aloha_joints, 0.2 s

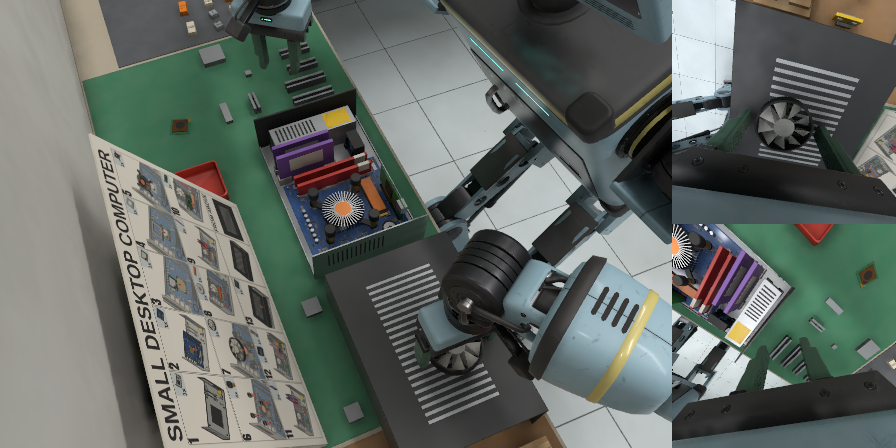R joints 149 64 -101 127 108 -93 18, 401 -278 956, -1 0 -100, 70 -71 -1, 43. L joints 144 57 -108 126 100 -84 -31, 416 246 896, 0 0 -100, 99 -14 0, 88. Torso joints 330. Base. Camera 668 400 1641, -24 -45 -86, -87 50 -2
[2.521, 0.996, -1.881, 2.207, 1.751, -1.466, -0.547, 0.80, 2.607, 1.108, -1.769, 2.210, 1.879, -1.630, 0.309, 0.39, 0.330, 0.000, 0.000, 0.000]

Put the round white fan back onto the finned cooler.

[2.513, 0.996, -1.883, 2.211, 1.741, -1.460, -0.543, 0.80, 2.607, 1.108, -1.769, 2.209, 1.879, -1.630, 0.309, 0.39, 0.330, 0.000, 0.000, 0.000]
